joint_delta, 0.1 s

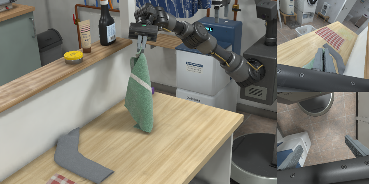R joints 159 -6 -121 67 66 106 -57, 313 51 207, 0 0 -100, 0 100 0, 110. L joints 143 31 85 30 -4 63 50, 258 905 319, -42 82 -38, 85 51 16, 5. Torso joints 369. Camera -604 2133 879, 52 -73 -44, -82 -57 -4

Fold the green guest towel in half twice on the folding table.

L500501499498500502500495
